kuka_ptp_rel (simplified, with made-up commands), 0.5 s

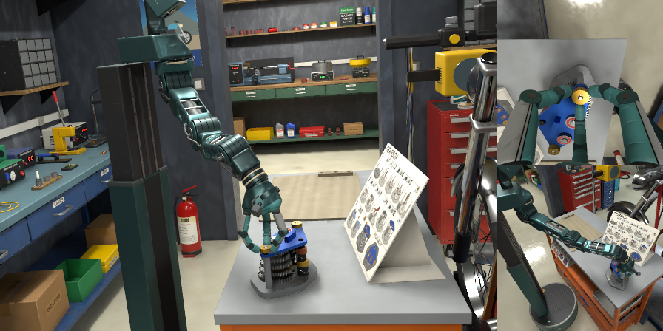R joints 49 65 32 23 -63 144, 533 -465 132, 0 0 -100, -96 29 0, 30, tips 0 -24 151, 21 12 151, -20 11 151. Torso joints 725. Base. Camera 973 -1595 633, -37 90 -24, 93 36 -9

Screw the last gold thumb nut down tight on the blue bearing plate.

PTP_REL {A1 0.35, A2 1.20, A3 -2.87, A4 2.43, A5 -0.14, A6 -4.93}
GRIP(9.6)
SET_thumb({thumb_x 0.0, thumb_y 14.3, thumb_z -5.8})
SET_index({index_x -17.6, index_y -10.8, index_z -9.7})
SET_middle({middle_x 17.3, middle_y -10.6, middle_z -9.8})
